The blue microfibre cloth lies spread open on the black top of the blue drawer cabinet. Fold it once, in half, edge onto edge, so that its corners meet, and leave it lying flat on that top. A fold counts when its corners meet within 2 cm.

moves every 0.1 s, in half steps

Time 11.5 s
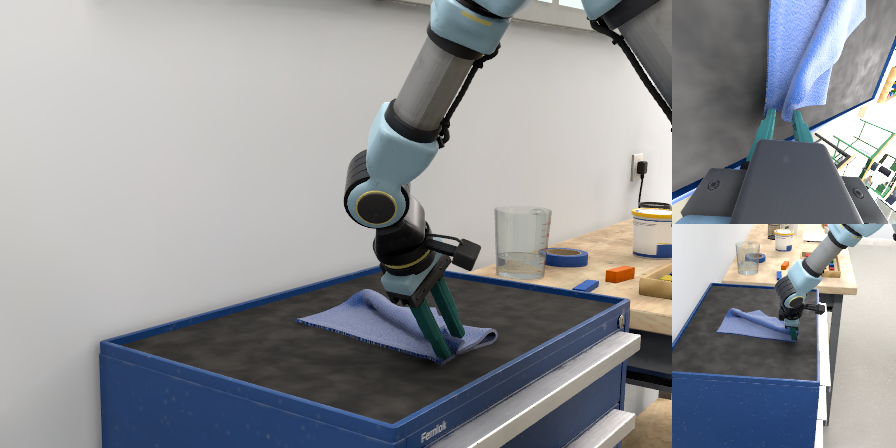C509 R536577517540582541557443559026e550458445

R484464484486500513500
R492456507481502517500
R499456534479504521500
R503462565481504522500
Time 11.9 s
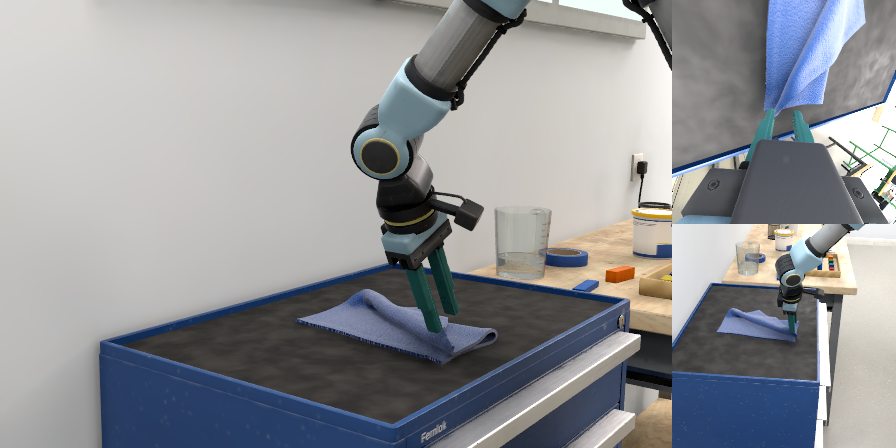C509 R534568519530591530564458564026e562452450

R503472589482504520500
R504484600483504518500
R503492605484504516500
R503496605484502516500
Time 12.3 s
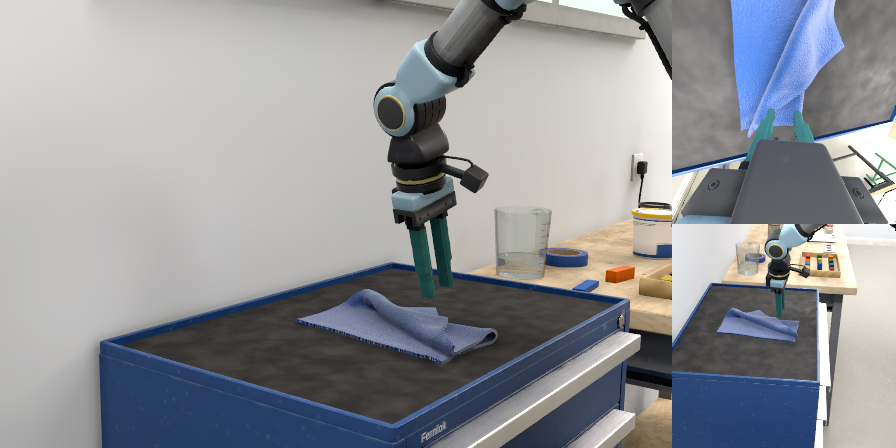C509 R534564540518597517571475566026e563454465

R504502603487502516500
R504506603487502516500
R503510602487502516500
R504514603487504516500
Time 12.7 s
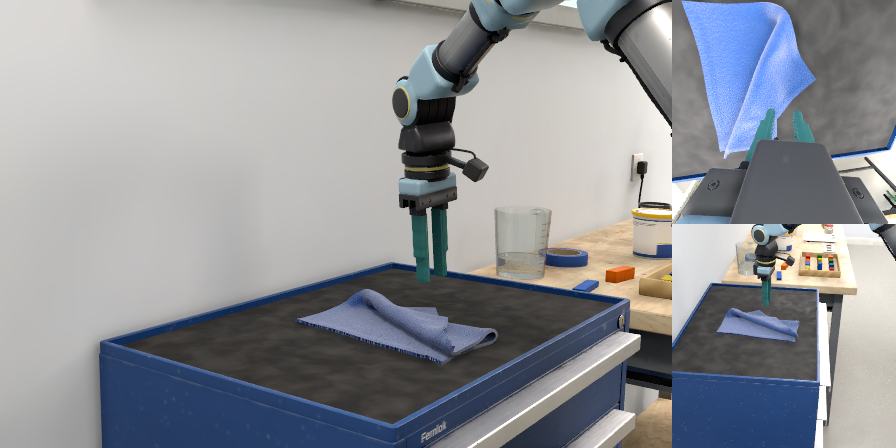C509 R535565559508599507573489567026e563463484

R503520598488504514500
R503520584492502510500
R503518564
R501510535
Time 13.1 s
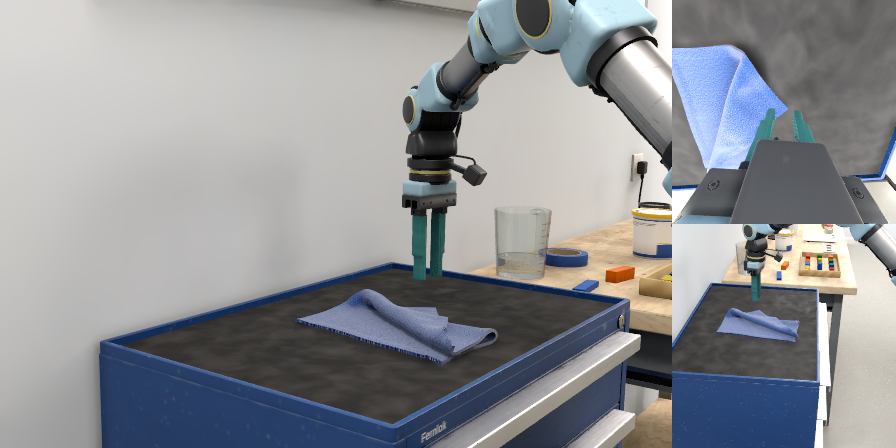C509 R535569579501600499575500566026e563475501

R500504512502500501500
hold
hold
hold
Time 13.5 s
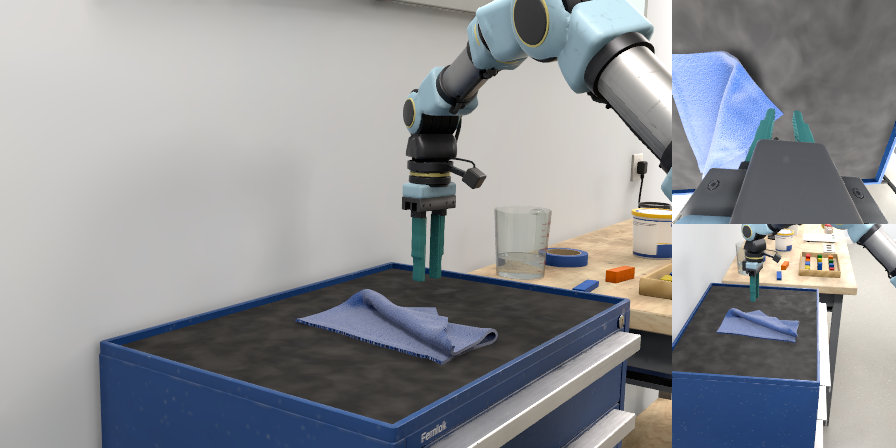C509 R536571582500600500575500566026e563476502

hold
R500496496
hold
hold
hold
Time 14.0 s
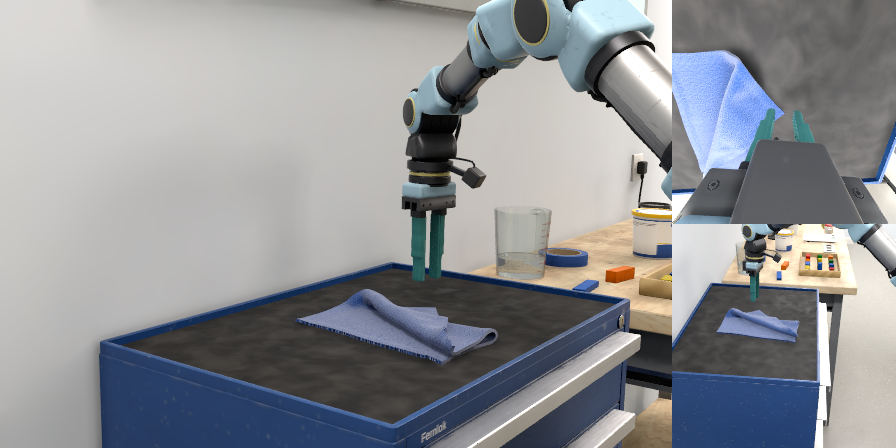C509 R535570582500600500575500566026e563476502

R504514484500498500500
R508530470500496500500
R505540471500496500500
R504544484500496500500e489504499
